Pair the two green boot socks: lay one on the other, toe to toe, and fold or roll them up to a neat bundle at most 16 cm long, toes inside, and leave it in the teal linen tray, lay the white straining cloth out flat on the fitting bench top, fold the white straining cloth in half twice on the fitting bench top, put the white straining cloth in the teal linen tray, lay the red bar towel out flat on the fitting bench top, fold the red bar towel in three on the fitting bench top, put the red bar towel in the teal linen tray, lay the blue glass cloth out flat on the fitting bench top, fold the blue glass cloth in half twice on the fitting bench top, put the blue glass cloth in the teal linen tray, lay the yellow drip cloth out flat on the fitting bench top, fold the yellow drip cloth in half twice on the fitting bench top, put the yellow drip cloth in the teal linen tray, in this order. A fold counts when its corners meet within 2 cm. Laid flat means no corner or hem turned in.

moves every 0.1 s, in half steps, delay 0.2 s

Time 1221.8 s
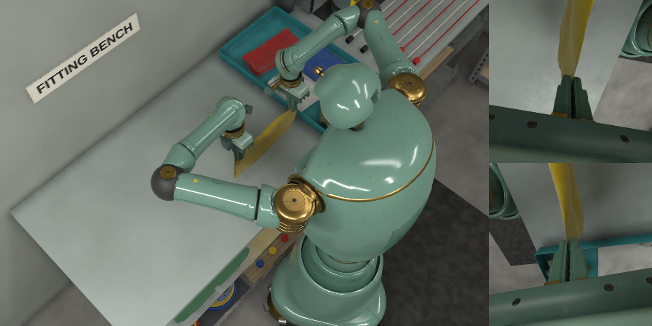C561 R548852494513599489428517567002e607787535 L503853449510599487569484430002e465787388

R535498464494500492500 L538498467494500495500
R527500472 L530500473496500495500
R515502484498500497500 L518502484498500497500
R506502491
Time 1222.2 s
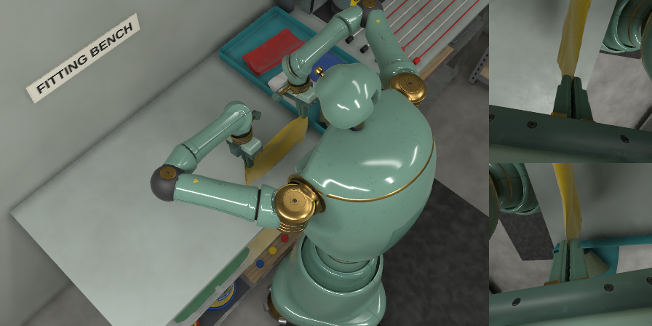C561 R556851487518597484429525566002e608787535 L511852441515597482568477431002e465786387

hold
hold
hold
hold
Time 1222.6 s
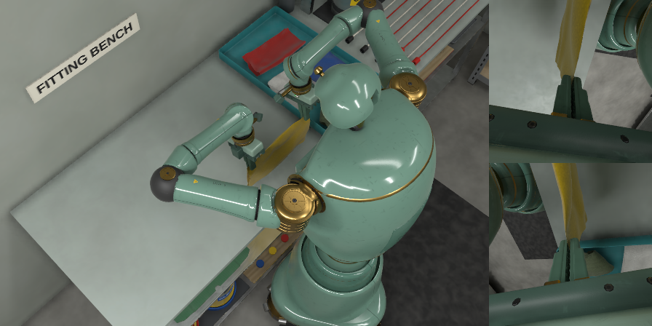C561 R557852486520597483430526566002e609787535 L512852440516597481568475431002e465786387

hold
R501502494
hold
hold
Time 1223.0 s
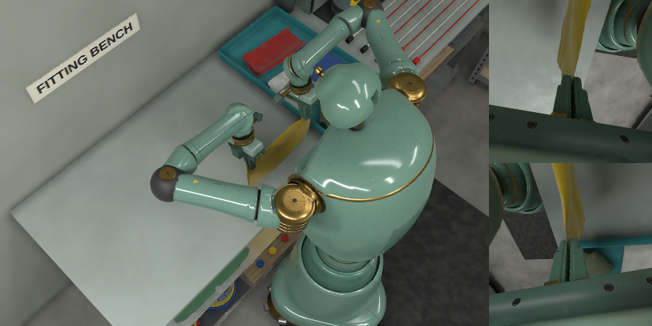C561 R557852486519597483430526566002e609787535 L512852440516597481568475431002e465786387

R501500494
hold
hold
hold
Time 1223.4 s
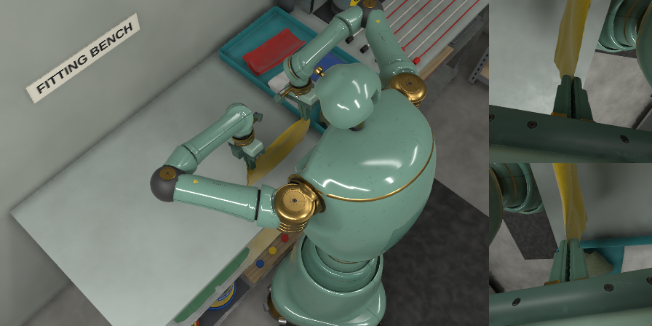C561 R557852486520597483430526566002e609787535 L512852440516597481568475431002e465786387

hold
hold
hold
hold
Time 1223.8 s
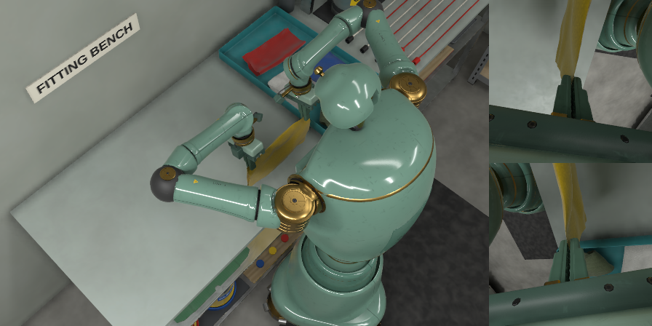C561 R557852486519597483430526566002e609787535 L512852440516597481568475431002e465786387

hold
R509500486499500498500 L510502490499500498500
R518500477496500495500 L518502481495500496500
R529500468494500495500 L528502471492500493500
R537500462491500492500 L536502465491500492500
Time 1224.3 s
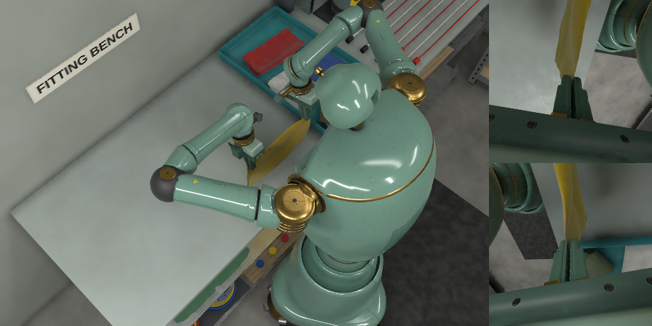C561 R558852485520596482430527566002e609787535 L512852440517597481568475431002e465787386

R540504457490500490500 L543504458490500490500
R541508452489500488500 L546506455490500490500
R544508452489500488500 L551508454489498488500
R547510452489500488500 L551510454489498488500
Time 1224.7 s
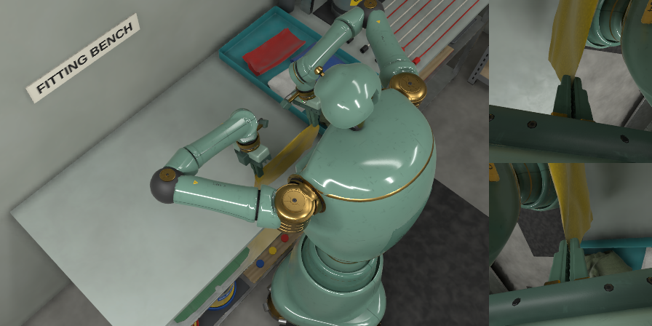C561 R565852478525594477431534564002e609788535 L519852433523594475566466433002e465787386

R547512450493500490500 L551512451490500490500
R546514448494500492500 L548516451492500493500
R541520452496500495500 L545524456496500495500
R536528458498500497500 L541532464498500497500
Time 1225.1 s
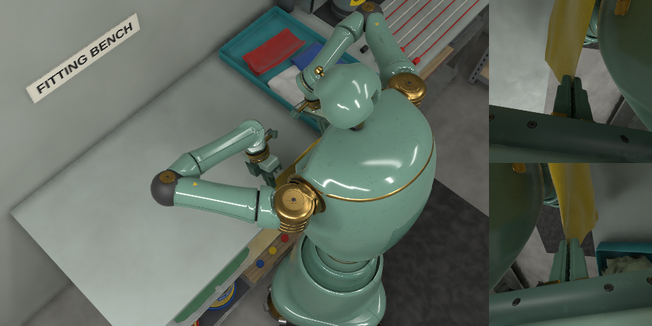C561 R574853469532590470434544561002e609791535 L529854423530590468563456436002e465791385

R522542473 L529542478
R509554486500500497500 L514554489
R505564494 L506562495498500501500
R503568498 L503564498
